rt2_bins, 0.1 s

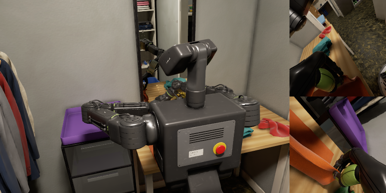R 633 -43 904, 28 2 -96, 2 100 3, 1, tips 16 42 122, 21 58 125, 4 56 124, -12 53 122, -27 56 109. L 281 -48 926, 0 -8 -100, -2 100 -8, 0, tips 15 -33 123, 21 -49 125, 2 -47 126, -13 -48 122, -28 -49 109. Base. Camera -609 302 1580, 90 -18 -40, -22 -97 -6

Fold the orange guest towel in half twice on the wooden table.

0 128 135 126 127 126 128 255 128 128 128 128 128 128 128 128 128 128 128 128 128 128 128 127 137 126 125 128 128 255 128 128 128 128 128 128 128 128 128 128 128 128 128 128 128 128 128 128
